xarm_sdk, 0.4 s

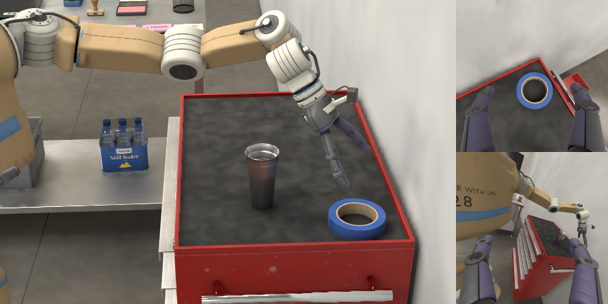R 336 -57 283, -44 88 -16, 81 47 35, 126, tips 0 -74 146, 0 74 147. L 588 585 133, 57 18 -80, 33 -95 2, 126, tips 0 75 146, 0 -74 147. Camera 1274 -491 880, -60 63 -50, 73 68 -1
right.set_servo_cartesian([336.1, -57.3, 282.6, 114.5, -67.5, -176.5])
right.set_gripper_position(850)
right.move_thumb(0.0, -74.4, 146.1)
right.move_index(0.0, 73.6, 146.7)
left.set_servo_cartesian([587.9, 585.4, 132.7, 178.9, -36.4, 19.7])
left.set_gripper_position(850)
left.move_thumb(0.0, 74.5, 146.0)
left.move_index(0.0, -74.0, 146.6)

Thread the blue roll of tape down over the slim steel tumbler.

right.set_servo_cartesian([336.0, -57.1, 282.6, 114.3, -67.4, -176.3])
left.set_servo_cartesian([587.7, 578.7, 125.5, 180.1, -34.3, 19.5])
left.move_thumb(0.0, 74.6, 146.0)
left.move_index(0.0, -74.1, 146.5)
